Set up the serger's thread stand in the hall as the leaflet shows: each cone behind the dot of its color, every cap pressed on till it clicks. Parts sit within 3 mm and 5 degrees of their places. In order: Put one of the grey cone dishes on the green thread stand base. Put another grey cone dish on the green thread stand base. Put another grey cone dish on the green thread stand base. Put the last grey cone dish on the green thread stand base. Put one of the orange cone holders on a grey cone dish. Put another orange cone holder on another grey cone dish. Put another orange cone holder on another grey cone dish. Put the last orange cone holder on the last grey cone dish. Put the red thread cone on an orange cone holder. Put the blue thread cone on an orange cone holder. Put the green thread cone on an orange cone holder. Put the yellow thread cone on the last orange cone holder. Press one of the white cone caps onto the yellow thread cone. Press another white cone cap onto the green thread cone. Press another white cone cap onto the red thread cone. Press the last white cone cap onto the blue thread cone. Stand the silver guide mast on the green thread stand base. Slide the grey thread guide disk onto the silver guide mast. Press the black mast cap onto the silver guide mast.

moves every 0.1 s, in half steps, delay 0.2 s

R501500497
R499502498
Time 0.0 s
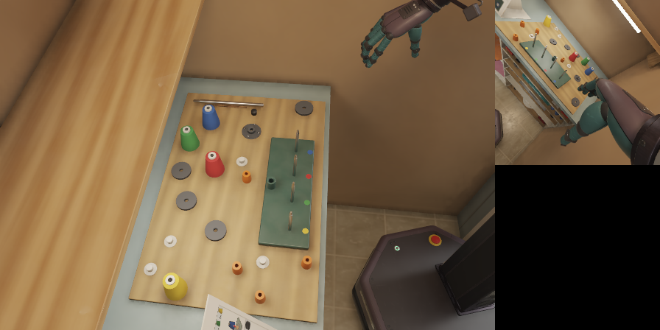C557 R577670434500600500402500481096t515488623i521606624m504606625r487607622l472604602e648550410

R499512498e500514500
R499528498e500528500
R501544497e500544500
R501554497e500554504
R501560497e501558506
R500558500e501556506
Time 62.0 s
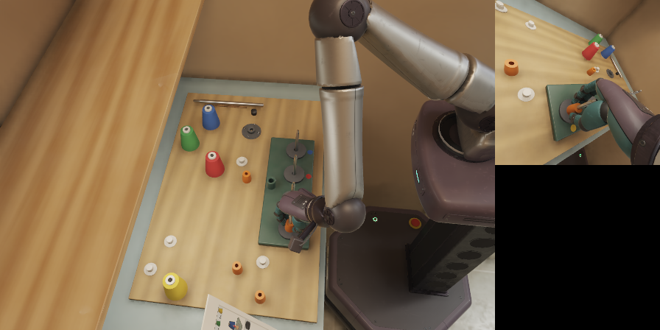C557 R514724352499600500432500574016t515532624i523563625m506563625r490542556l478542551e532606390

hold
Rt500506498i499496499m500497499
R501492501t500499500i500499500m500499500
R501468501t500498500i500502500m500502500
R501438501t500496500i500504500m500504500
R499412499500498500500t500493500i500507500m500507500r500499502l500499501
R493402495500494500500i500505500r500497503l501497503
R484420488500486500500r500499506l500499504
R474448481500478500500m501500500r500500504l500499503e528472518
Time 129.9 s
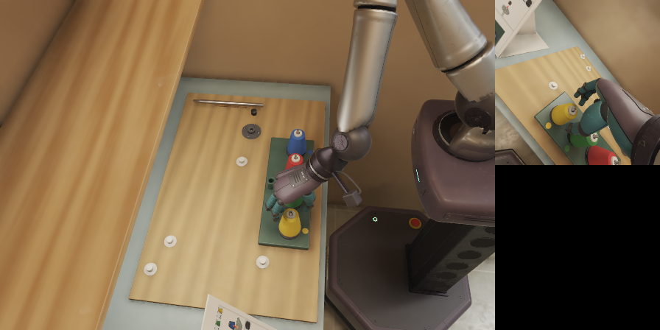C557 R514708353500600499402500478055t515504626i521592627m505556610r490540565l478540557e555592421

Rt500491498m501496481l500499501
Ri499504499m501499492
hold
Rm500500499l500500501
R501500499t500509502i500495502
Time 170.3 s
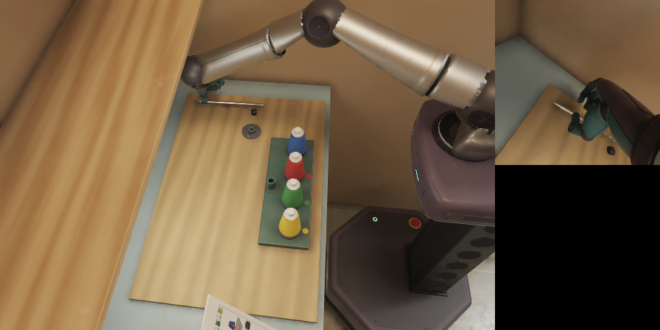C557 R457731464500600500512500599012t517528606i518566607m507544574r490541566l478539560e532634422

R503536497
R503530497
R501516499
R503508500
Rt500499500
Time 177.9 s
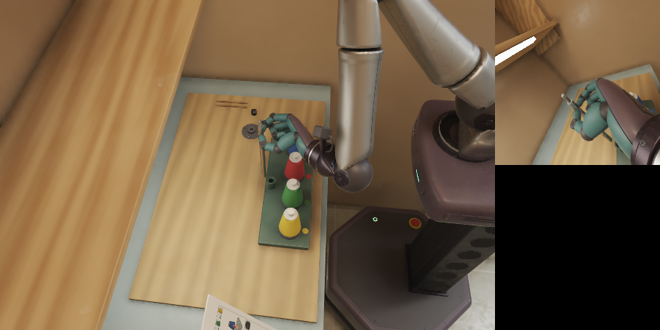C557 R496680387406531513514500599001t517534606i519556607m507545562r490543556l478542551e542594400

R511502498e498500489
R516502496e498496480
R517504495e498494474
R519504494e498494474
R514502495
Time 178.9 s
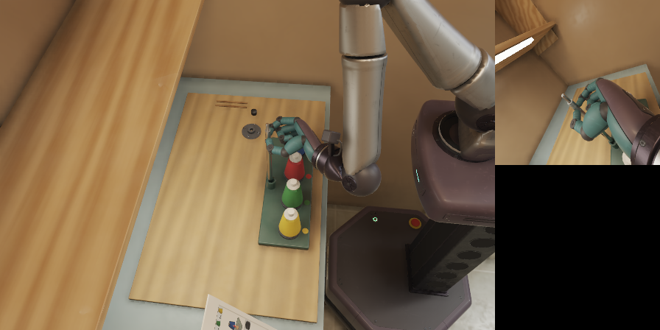C557 R500682386406531513513500599001t517534606i519556607m507545562r490543556l478542551e541594395

R501502501
R503504500
R503508500
R503508500
R501508501e493506490
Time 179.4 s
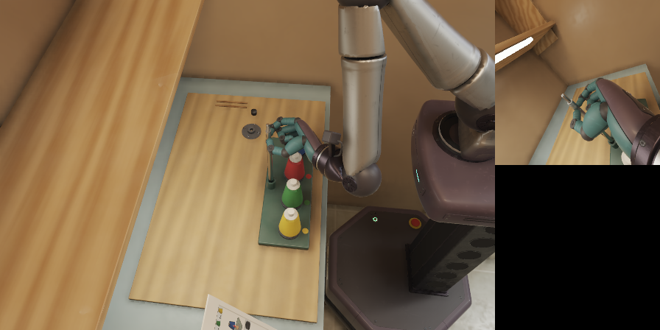C557 R500682386406531513514500599001t517534606i519556607m507545562r490543556l478542551e541595395

R501508501e496502484
Re498500486
hold
hold
hold
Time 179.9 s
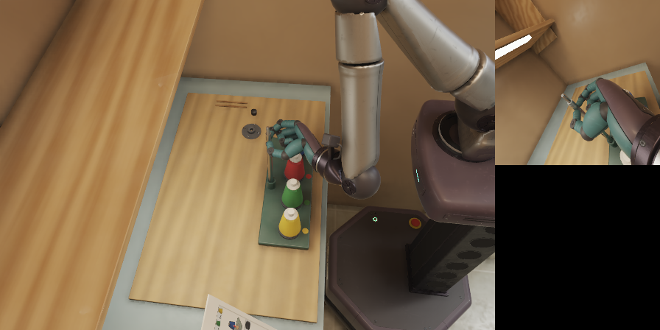C557 R500684385406531513514500599001t517534606i519556607m507545562r490543556l478542551e540595393

R507504499e498502489
R513508496e494504479
R512518495e488510473
R509522498e484516474
R504526502e482522481
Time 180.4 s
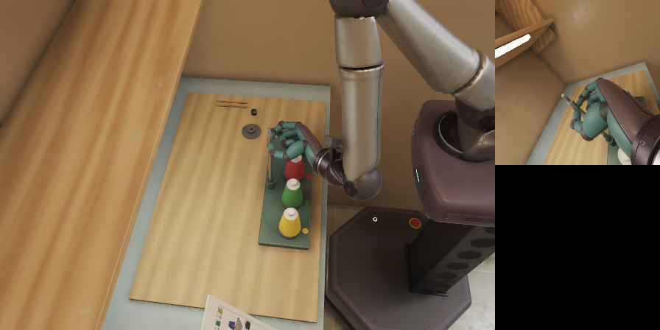C557 R501686385406531513513500599001t517534606i519556607m507545562r490543556l478542551e539596390

R503524503
R503516503
R503508500
R503502500
hold
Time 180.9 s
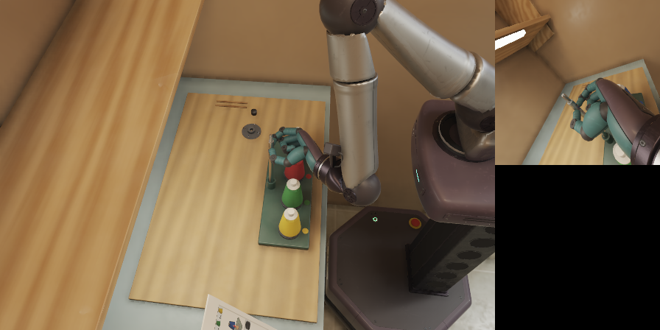C557 R502690385406531513514500599001t517534606i519556607m507545562r490543556l478542551e535600387

hold
Rt501503499i501497498
R506496500t500499500i500500501
R523488498t500498500i500502500e511484482
R543476496t499495502i499504500e520470465
R561468493t499491501i498511499m500499503r500499502l500499501e527460456
R564466496500498500500t500493501i499510500m500498507r501497503l501497503e533456453
R542484507500494494500t500497499m500498507r500498506l501498505e531464474
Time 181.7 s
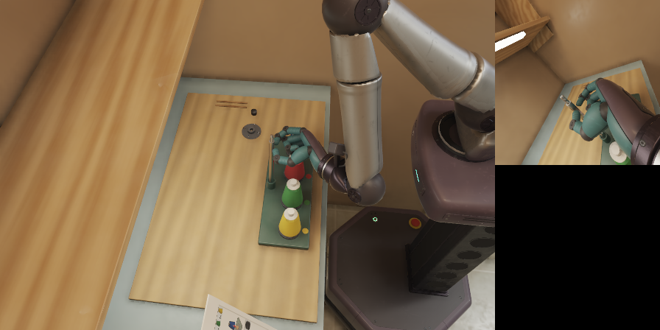C557 R506688384406531513513500599007t517530607i518560607m507545562r490543556l478542551e538595382

R513504523501488486500m499499507r500499504
R491524538500482476500t500500499m499500505l500500502
R482532549500478470500r500500502l500501503
R481536553500474467500m500501502l500500504
R479538552503472468500r500500502l500500502
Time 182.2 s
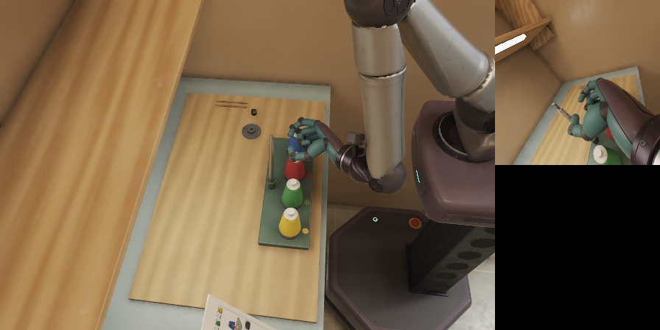C557 R511688387409540505505499600015t517525607i517568607m506543573r490540562l478539556e545588384

R481538550504472466500r500500502l500500501
R481538550507472466500r500500502l501500501
R479536552508474468500r500500502
R479538552510474466500
R477538551511474468500
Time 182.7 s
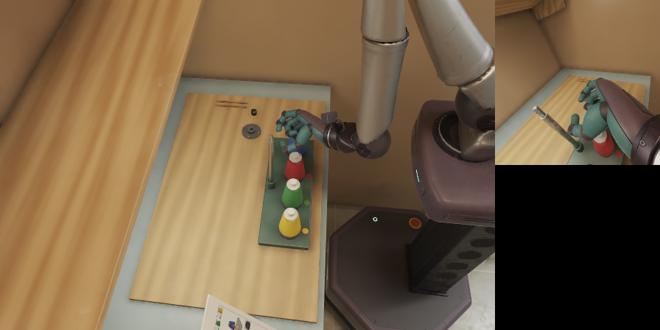C557 R507698398423562488483497599016t517525606i517568607m506544574r490540565l479539560e552583395

R478536550511472468500
R478538550513474469500
R478538550515474470500i500501500
R478538547517474471500
R478538547517474471500
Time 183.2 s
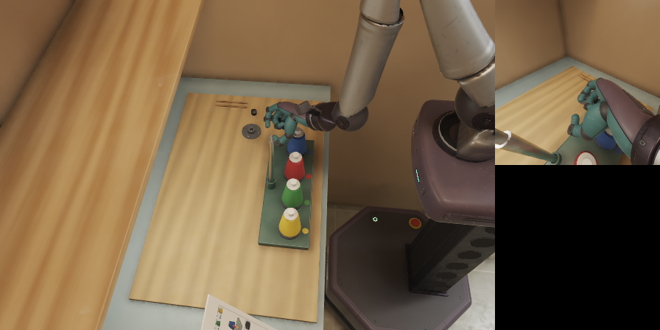C557 R502708409444580481462496592016t517525606i517568607m506544574r490540566l479539560e554583401

R478538547518474472500
R477538546521474473500
R477540546522474474500
R477540546522474474500
R477540546524476476500
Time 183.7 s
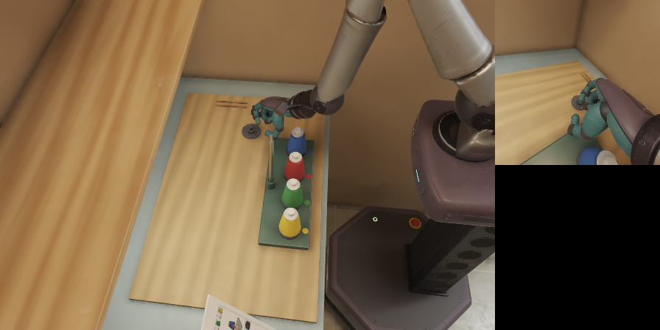C557 R497717420467593484443494582016t517525606i517569607m506544574r490540566l479539560e550587402

R477540543524476478500
R478538542525476480500
R480538540523478481500
R483530532519482485500
R488522522515486489500
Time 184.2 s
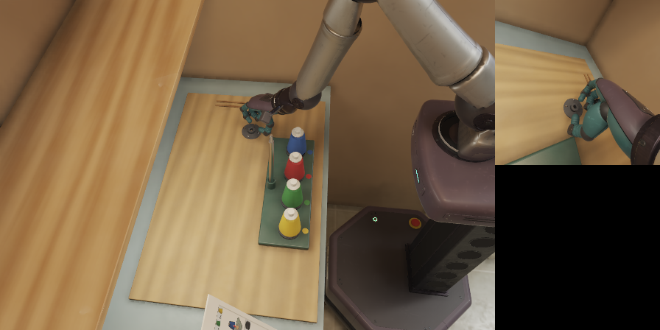C557 R493727430487599497427492568016t517525606i517569607m506544574r490540566l479539560e541595399

R495510513509492495500
hold
R501500501
hold
hold
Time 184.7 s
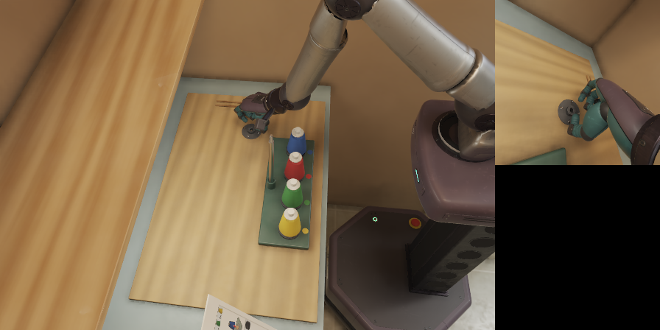C557 R491731435493600505421492561016t517525606i517569607m506544574r490540566l479539560e538598397

hold
R501512499
R503526497501500501500
R503534497
R501530499
R503518500
hold
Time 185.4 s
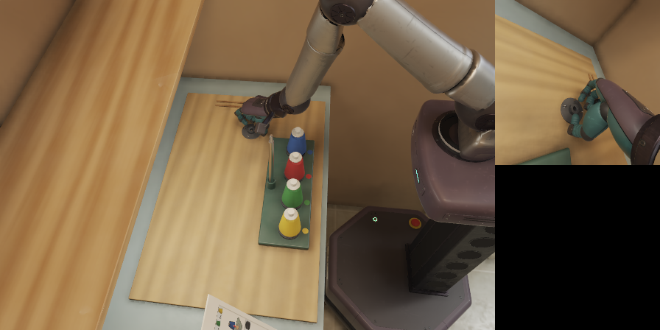C557 R491735434493600505421491561016t517525606i517569607m506544574r490540566l479539560e535603398

R503504500t500499501
Rt500505501i500494500
Ri500498500
Rt500503500i500497499m500500499r500500499l500500499
Rt501504499i501496498m500500497r500500497l500500497
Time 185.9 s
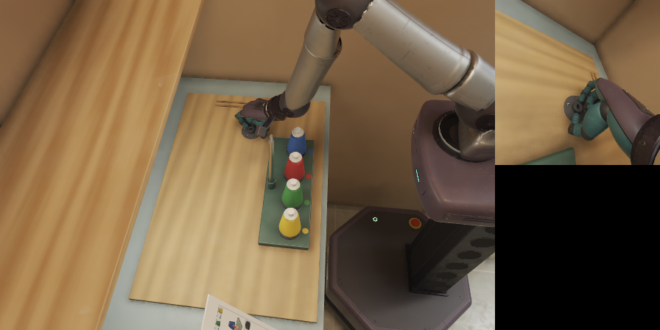C557 R491737434493600505421491561011t517529606i517567608m506544574r490540566l479539560e535604398

Rt501505498i501494497
Rm500500497r500500497l501500497
Rt501505499i501494498m500500497r500500497
Rm500500497r500500497l501501498
R501498501i501493498m500500497r500500497l500500498
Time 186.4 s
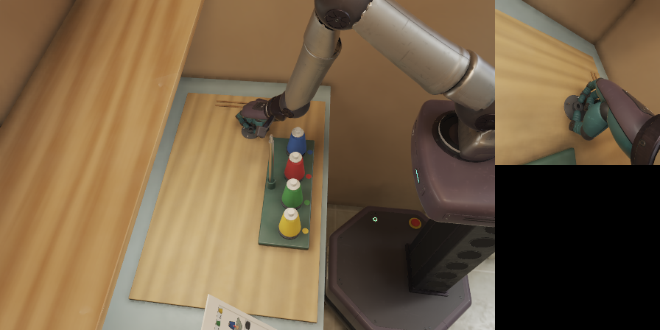C557 R491737434493600505421491561007t517532604i518565607m506544569r490540561l479539556e535604398

R501490501t501505499m500500497l500500498
R501480501m500500497r500501497l500500498
R503470500t501507498i501493498m500500497l500501498
R501470499
R501478499m500501498r499501499l500501499
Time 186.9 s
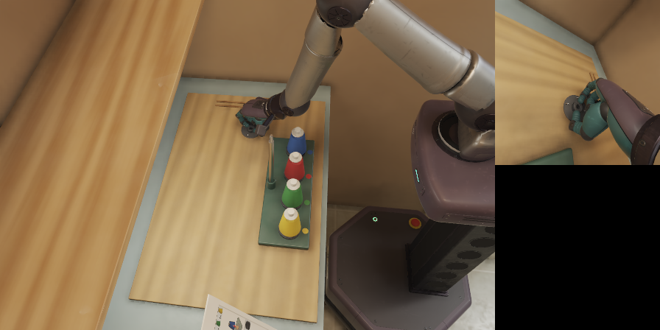C557 R491734434493600505421491561007t518532606i518564607m506544565r490541558l479540553e536602398

hold
hold
Rt500508496r500502499l500501499
hold
R503494500
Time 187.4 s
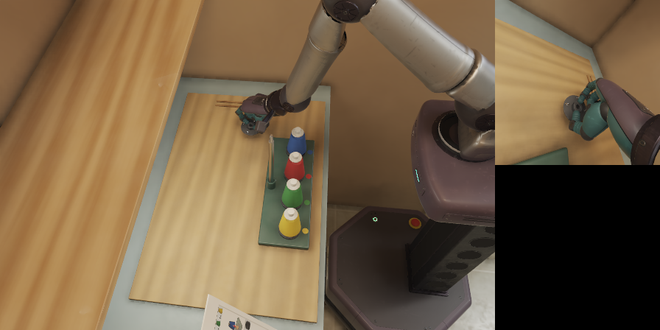C557 R491732434493600505421491561007t517532606i518564607m506545563r490542556l478541552e538599397

R503474494
R506450486500498500500
R508422471500494500500
R513404458500492500500
R518396446500490500500
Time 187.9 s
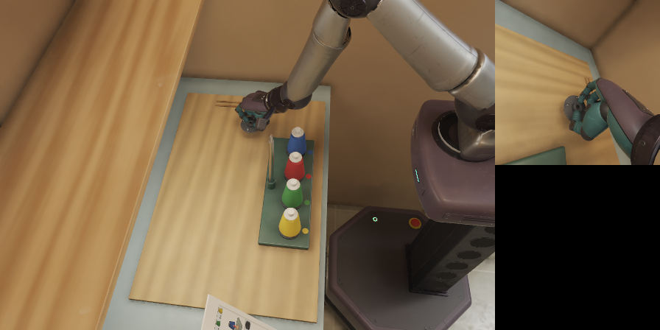C557 R491724432493600505420491560007t517532606i518564607m506545563r490543556l478542551e542593394

R521398437500490500500
R521404432499488499500
R521406429499488499500
R521406429500488500500
R523406427500488500500
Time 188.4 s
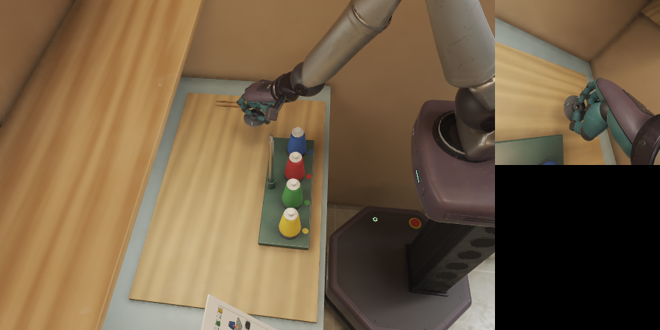C557 R495700416492600505415491552007t517532606i518564607m506545563r490543556l478542551e560575381

R520414433500488500500
R518422440499490499500
R515430445499490499500
R515434448500490500500
R516438447500490500500
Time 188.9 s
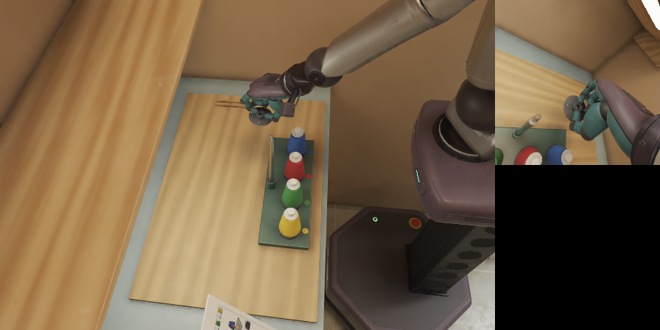C557 R499683403492600504411491545007t517532606i518564607m506545563r490543556l478542551e581567366

R518450443500490500500
R518468437500490500500
R520490439500490500500
R516506447500490500500
R511514465
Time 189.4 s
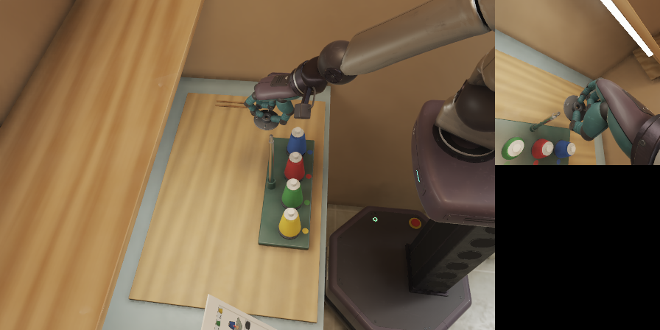C557 R502673390491600504408491538007t517532606i518564607m506545563r490543556l478542551e594566355

R506510483
R503504494499498499500
hold
hold
hold
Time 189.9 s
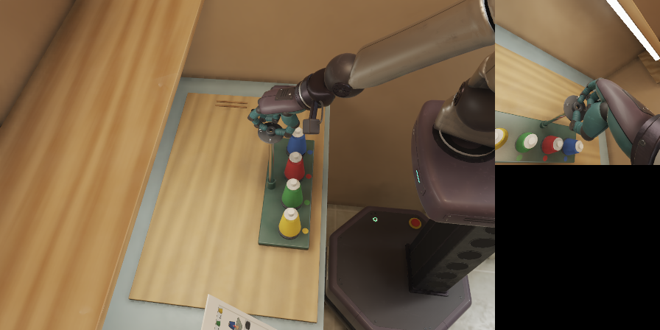C557 R504675385492600503407491535007t517532606i518564607m506545563r490543556l478542551e595566354

hold
R501508504
R501518504
R501524504
R503526503
R504526502
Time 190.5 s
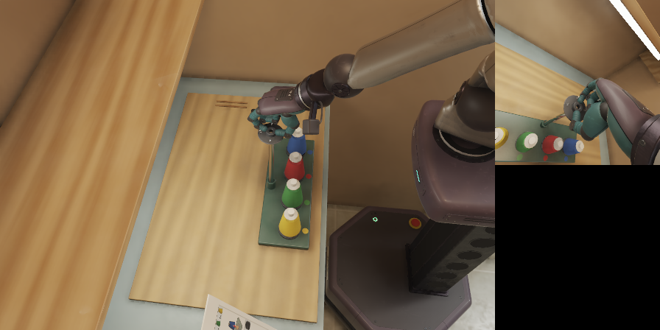C557 R504678385492600503407492535007t517532606i518564607m506545563r490543556l478542551e593566356

R504524502
R501516501
hold
hold
hold
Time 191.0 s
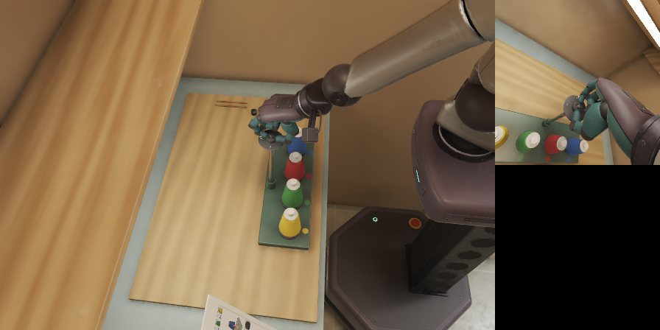C557 R504682385492600503407491535007t517532606i518564607m506545563r490543556l478542551e589566357

hold
hold
R503500503
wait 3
Rt501506497i501495498
Rt500502499i500498499
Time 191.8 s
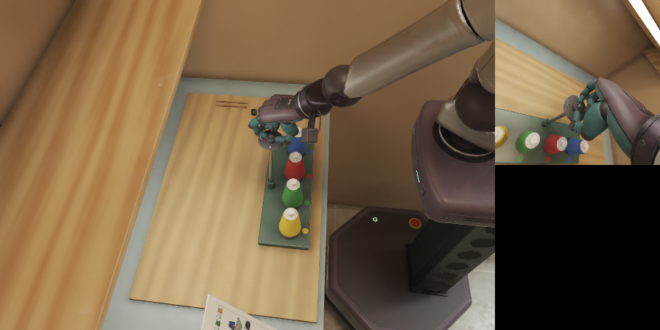C557 R504683385492600503407491535007t517532606i518564607m506545563r490543556l478542551e588566358

Rt500499500i500501500
Rt500497500i500503500
Rt500495500i500505500
hold
Ri500501500
hold
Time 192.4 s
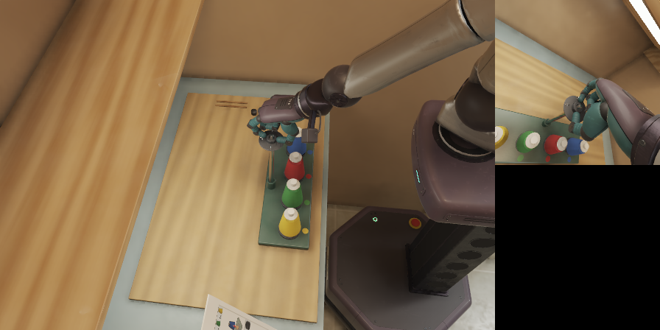C557 R504683385492600503407491535015t517527606i518569608m506545563r490543556l478542551e588566358

R503494503
R503476503
R503456503t499499500m500500501r500500501l500500501
R501448504t500499500m500499505r500498504l501498503
R500458511501502501500t500499501i499501500m500500506r500499503l501497504
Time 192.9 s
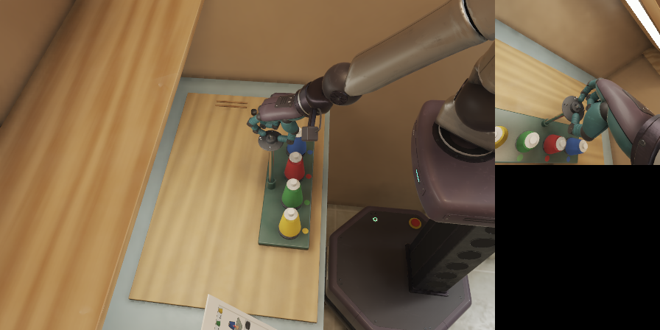C557 R504678385492600503407491535015t516526606i518568608m506545564r490543557l478542552e592566356

R496488531501506501500m500500506r500498506l500499504
R492516551500510500500m500500505r500500504l500500503
R490536569500514500500m500499505r500500504l500500503
R488544576500516500500r500500502
R490552580500516500500r500500502l500500502
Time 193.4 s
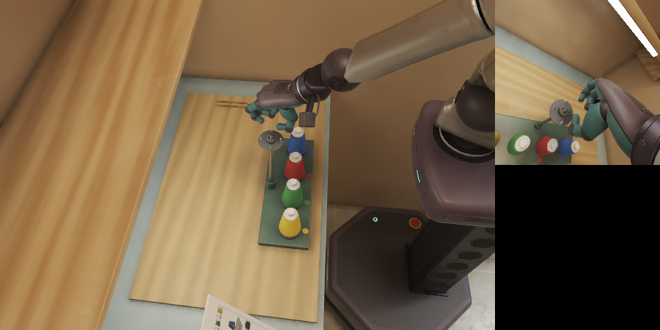C557 R503678393492600504409491540016t517525607i517569608m506544572r490541563l478540557e590566358

R488558587500518500500l501500501e414516557
R487564596500518500500r500500502l501500501e407524561
R485570598500520503500r500499501e404532564
R486574597499520501500t500501500i500499500e405540565
R487578596499520501500t501504499i501497499m500500498r500500498l500500499
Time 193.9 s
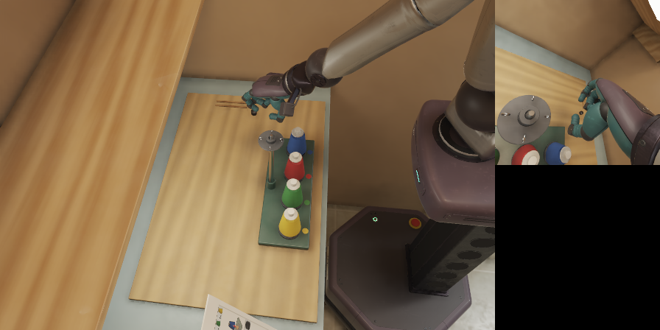C557 R499691412493600505415491552016t517525607i517569608m506544574r490541566l479540559e571570371

R489580592500518500500t500501500i500499500m500500501r499500500l500499500
R489582589501518501500t500499500m500500501r500500501
R488584587501518501500l500500501
R489586586501516501500
R489586583501516501500
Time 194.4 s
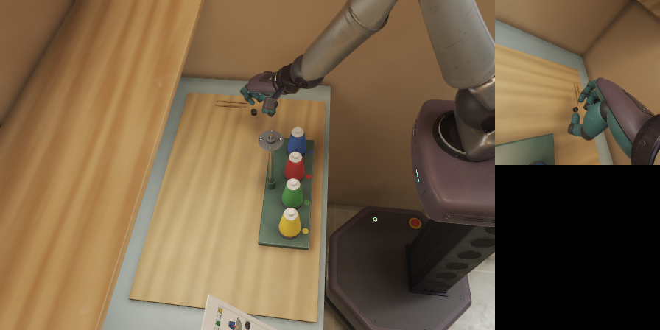C557 R495712435493600506424491565015t517526606i517568608m506543574r490540566l478539559e551582385

R490582580500516500500
R490572572500516500500
R493558558500512500500
R497538538501508501500
R499518520
